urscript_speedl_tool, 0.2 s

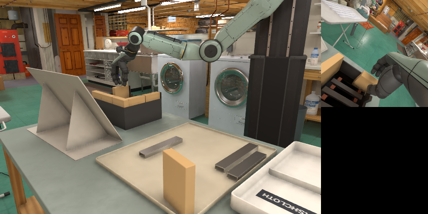R -209 216 1214, -1 100 1, -69 -1 73, 37, tips 20 28 148, 31 84 150, 9 85 149, -13 51 72. Base. Camera 370, 0 28 96, 100 2 0

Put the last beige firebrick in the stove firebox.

speedl(in_tool([0.092, -0.178, -0.048, -0.01, 0.02, -0.33]), a=5)
rq_move(175)
set_thumb([0.000, 0.006, 0.000])
set_index([0.000, -0.007, 0.004])
set_middle([0.000, -0.009, 0.002])
set_ring([0.000, -0.008, 0.019])
set_base([0.000, 0.000, 0.00])
